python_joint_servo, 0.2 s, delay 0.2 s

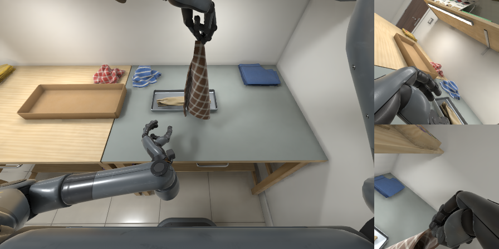R joints 132 19 -117 69 119 -108 140, 594 -36 403, 2 -15 -99, 7 -99 15, 0, tips 15 47 121, 24 53 123, 6 56 125, -14 43 57. L joints 22 45 -69 132 135 100 -9, 464 95 136, 92 -32 -21, -33 -94 0, 41, tips 17 -18 124, 26 -75 124, 6 -75 124, -13 -40 67. Torso joints 664. Base. Head 0 54. Camera 123 0 629, 58 0 -81, 0 -100 0
right.servo_j([2.310, 0.324, -2.046, 1.212, 2.077, -1.879, 2.444])
right.gripper.move(0.000)
right.move_thumb(0.015, 0.047, 0.121)
right.move_index(0.024, 0.053, 0.123)
right.move_middle(0.006, 0.056, 0.125)
right.move_ring(-0.014, 0.043, 0.057)
left.servo_j([0.385, 0.782, -1.203, 2.298, 2.348, 1.751, -0.161])
left.gripper.move(0.041)
left.move_thumb(0.017, -0.018, 0.124)
left.move_index(0.026, -0.075, 0.124)
left.move_middle(0.006, -0.075, 0.124)
left.move_ring(-0.013, -0.040, 0.067)
torso.move(0.664)
base.move(0.000, 0.000, 0.000)
head.move(0.000, 0.949)

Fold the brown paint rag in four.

right.servo_j([2.287, 0.309, -2.049, 1.191, 2.094, -1.883, 2.481])
right.move_thumb(0.022, 0.074, 0.105)
right.move_index(0.023, 0.039, 0.117)
right.move_middle(0.006, 0.039, 0.115)
right.move_ring(-0.013, 0.043, 0.056)
left.servo_j([0.319, 0.666, -1.176, 2.256, 2.254, 1.790, -0.228])
left.gripper.move(0.040)
left.move_thumb(0.016, -0.018, 0.124)
